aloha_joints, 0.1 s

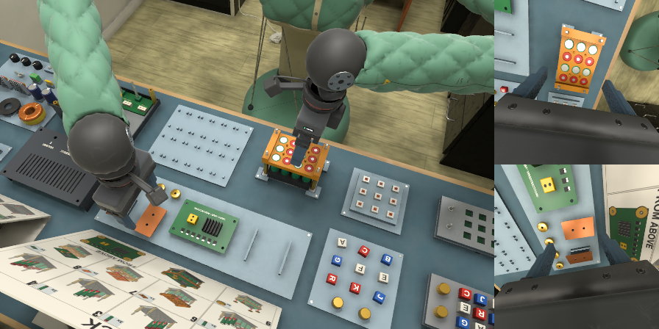R joints 116 18 -126 72 -57 73 -49, 948 -85 72, 0 0 -100, 100 1 0, 78. L joints 100 47 -87 110 101 -92 154, 722 169 125, 1 -9 -100, -100 1 -1, 96. Torso joints 460. Base. Camera 1134 223 698, -47 -21 -86, -38 93 -1
[1.746, 0.824, -1.524, 1.928, 1.766, -1.605, 2.685, 0.88, 2.018, 0.320, -2.205, 1.261, -1.003, 1.275, -0.859, 0.70, 0.460, 0.000, 0.000, 0.000]

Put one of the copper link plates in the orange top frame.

[1.738, 0.839, -1.515, 1.928, 1.777, -1.591, 2.671, 0.88, 2.018, 0.320, -2.205, 1.261, -1.003, 1.275, -0.858, 0.70, 0.460, 0.000, 0.000, 0.000]
